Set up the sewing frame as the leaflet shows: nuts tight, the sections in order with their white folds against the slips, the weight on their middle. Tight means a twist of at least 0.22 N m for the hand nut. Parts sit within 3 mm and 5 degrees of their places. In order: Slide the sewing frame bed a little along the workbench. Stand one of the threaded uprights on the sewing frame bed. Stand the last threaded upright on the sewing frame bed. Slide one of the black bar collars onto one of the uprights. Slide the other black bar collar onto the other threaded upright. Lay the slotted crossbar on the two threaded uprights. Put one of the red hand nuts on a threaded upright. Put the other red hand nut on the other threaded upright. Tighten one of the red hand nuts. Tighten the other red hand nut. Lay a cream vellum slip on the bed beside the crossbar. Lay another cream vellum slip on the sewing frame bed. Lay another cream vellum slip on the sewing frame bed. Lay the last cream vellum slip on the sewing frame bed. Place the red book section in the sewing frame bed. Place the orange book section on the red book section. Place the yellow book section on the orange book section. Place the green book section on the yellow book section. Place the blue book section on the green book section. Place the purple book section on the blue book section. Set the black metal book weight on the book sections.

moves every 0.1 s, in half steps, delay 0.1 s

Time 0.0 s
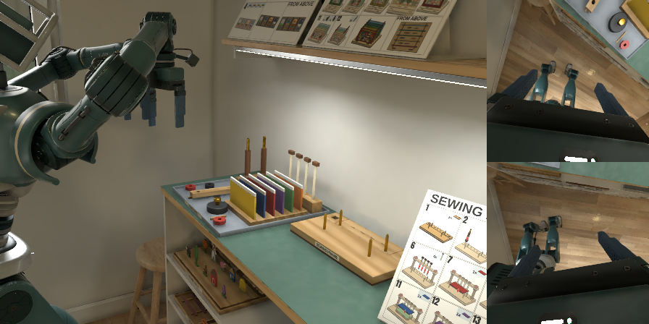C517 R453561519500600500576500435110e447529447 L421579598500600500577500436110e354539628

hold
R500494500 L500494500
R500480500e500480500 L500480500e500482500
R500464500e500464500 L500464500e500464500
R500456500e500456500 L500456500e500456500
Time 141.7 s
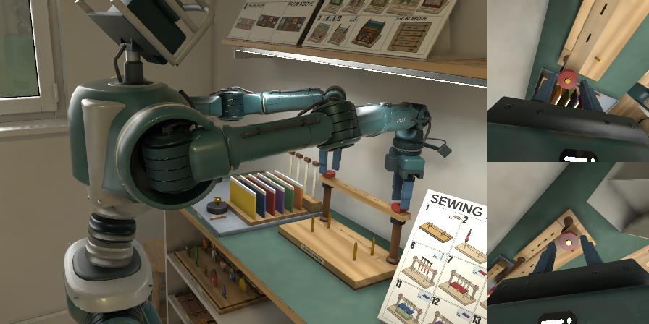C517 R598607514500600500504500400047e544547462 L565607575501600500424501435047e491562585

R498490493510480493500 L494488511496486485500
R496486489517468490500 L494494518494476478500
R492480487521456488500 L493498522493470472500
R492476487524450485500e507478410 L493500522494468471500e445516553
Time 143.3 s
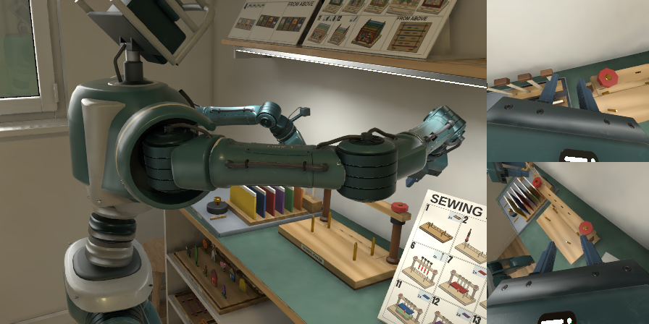C517 R589587502485573567598518502047e546551411 L557606595570568520514514402037e450577612

R484476481526450485500 L488500529493468470500
R484478481524452485500 L487502530493468470500
R486482485518462489500 L488502526495472474500
R491488488513474492500 L492500517496480482500
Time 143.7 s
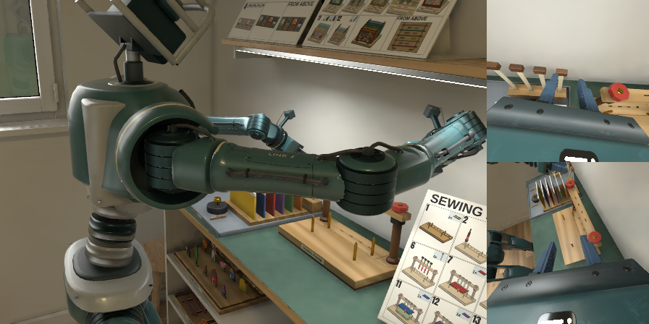C517 R586582497467562571592503539047e546556411 L554606601578553535539503408037e443583612

R495494494506486495500 L496500509498488489500
hold
L499500502
hold
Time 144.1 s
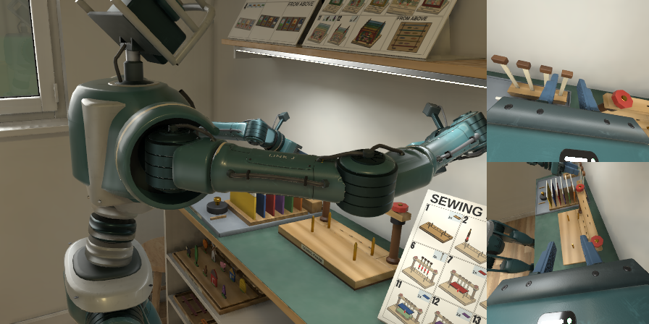C517 R585581496463560570588499548047e546557412 L554606603578547540546499411037e442585611

hold
L506504502e504496501
L512508507e510496500
Re500492503 L523514512
L531518516500500503500
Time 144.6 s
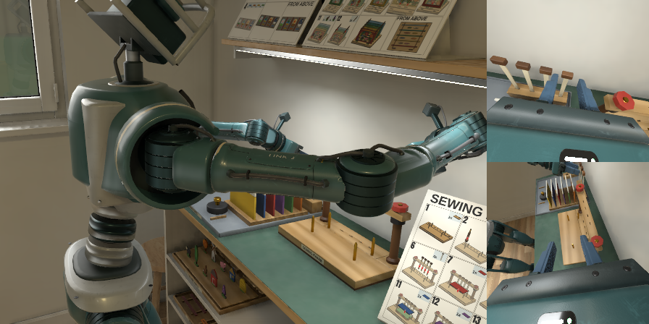C517 R585581496463561570588499547047e546557412 L555607604578547540546500411037e443585611

L525516514
L517510508
L506504505
hold
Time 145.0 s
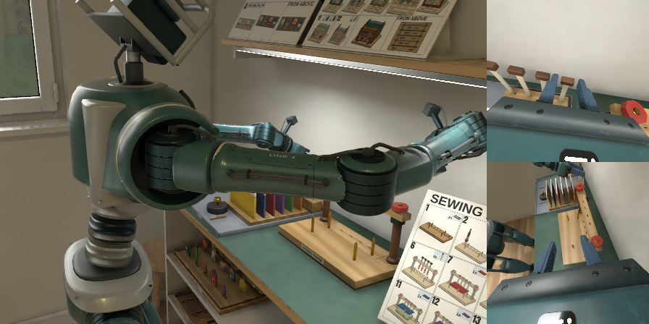C517 R585581496463561570588499547047e546557412 L560610607578548540546500411037e447586610

L500500500
L500500500500500500463
hold
hold
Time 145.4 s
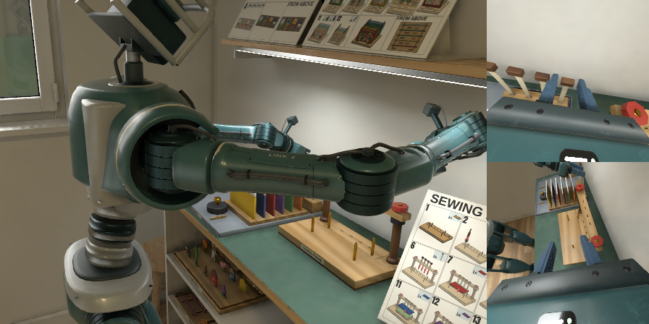C517 R585581496463561570588499547047e546557412 L560610607578548540546500411033e447586610

hold
hold
hold
L500496500
L500486500
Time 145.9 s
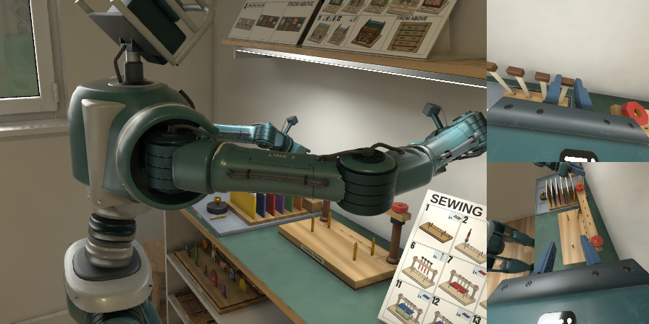C517 R585581496463561570588499547047e546557412 L560610607578548540546500411025e447586610

L500474500
L501468498
L501466498
L500468500
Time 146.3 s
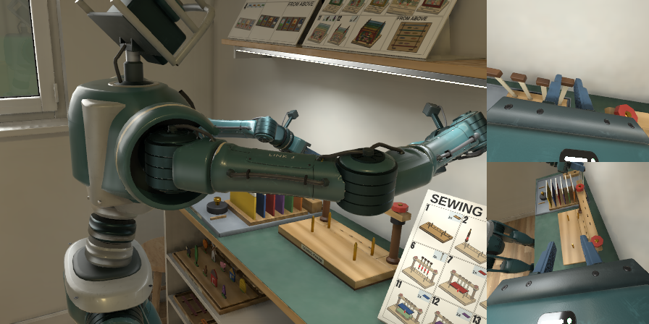C517 R585581496463561570588499547047e546557412 L560604607578548540546500411025e447584610

L500468500
L500472500
L500482500
hold
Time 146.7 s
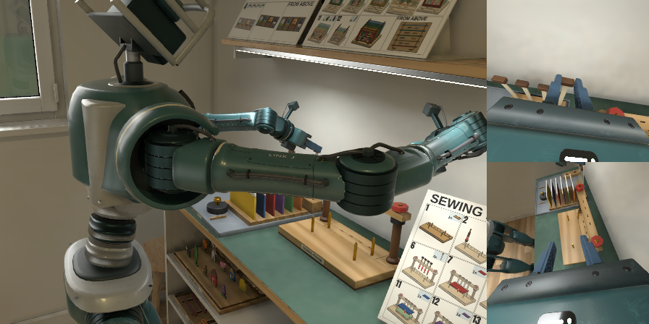C517 R585581496463561570588499547047e546557412 L560598607578548540546500411025e448582611

L500498500
hold
hold
L506492495
L517484488
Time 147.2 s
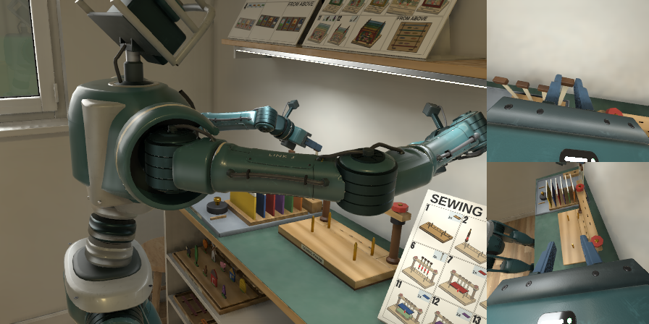C517 R585581496463561570588499547047e546557412 L560598607578548540546500411025e448582611

L535470474
L548456463e560486480
L555444454e572478474
L555440447e574478468
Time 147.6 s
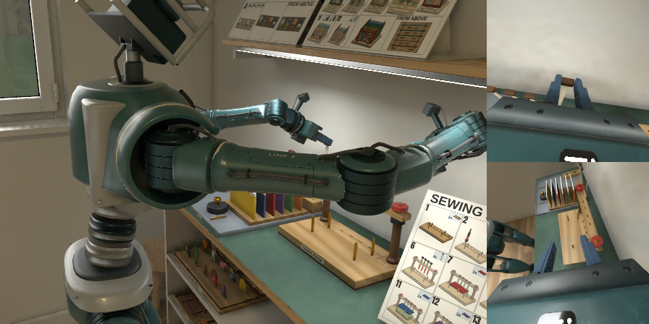C517 R585581496463561570588499547047e546557412 L569590601578548540546500411025e457580608

L551440439e573478463
L543438433501498498500e571474459
L527442425e559474462
L510446417
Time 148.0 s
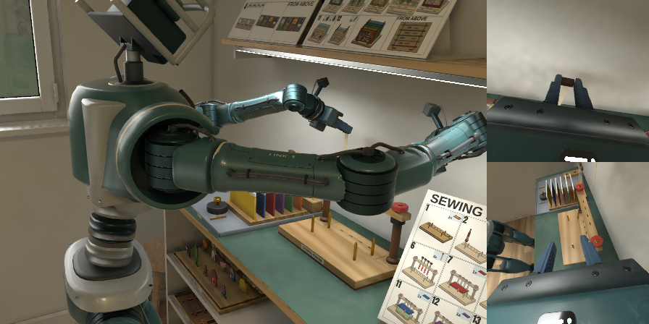C517 R585581496463561570588499547047e546557412 L579576587577548541547500412025e473575601

L493452412
L482458411
L478468416
L478476426
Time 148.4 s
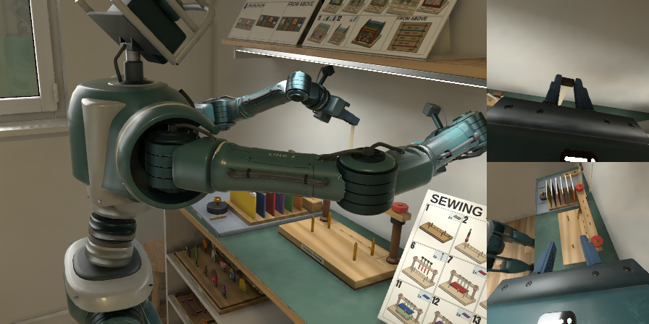C517 R585581496463561570588499547047e546557412 L577566568578548541547500412025e483571593

L486492449500498500500
L492502471e510492490
L496504489e501498498
Le499500502
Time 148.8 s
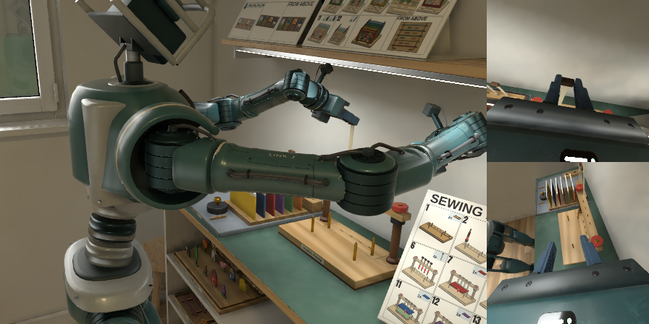C517 R585581496463561570588499547047e546557412 L575565558577547542548500412025e488569588

L500502500
hold
hold
hold
L498506499
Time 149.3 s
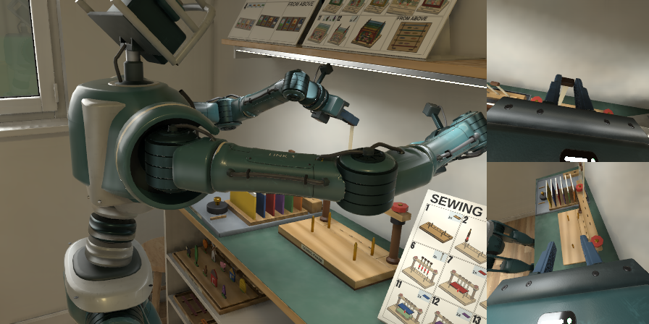C517 R585581496463561570588499547047e546557412 L575565558577548542548500412025e488569588

L497514498501500498500
L497516498
L497512500501500498500
L499508502
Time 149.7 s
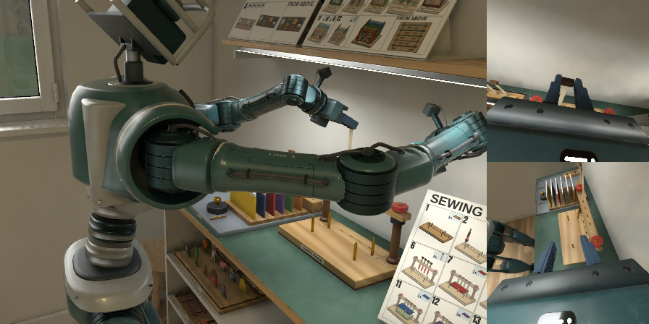C517 R585581496463561570588499547047e546557412 L574568557578547542548500412025e488570588

L500504500
hold
hold
L500504500
L500506500
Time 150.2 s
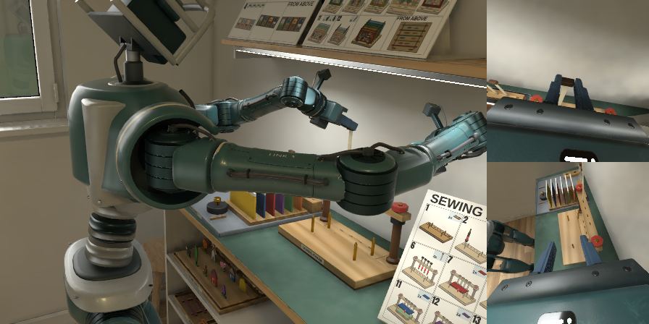C517 R585581496463561570588499547047e546557412 L574568557578546542548501412025e487571588

L500508500
L499508502
L499508502
L500508503500500500500
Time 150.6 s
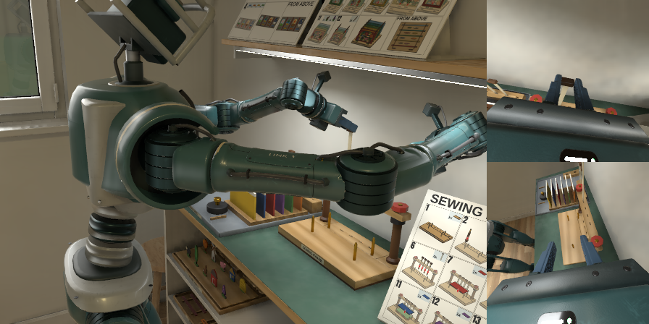C517 R585581496463561570588499547047e546557412 L574570557578546542548500412025e487572588

L502510501
hold
hold
hold
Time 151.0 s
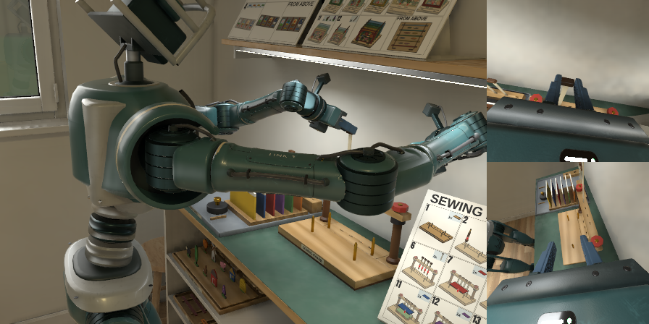C517 R585581496463561570588499547047e546557412 L574571558578546542548500412025e487573589

L500508500
L501518498
L501532498
L500544500
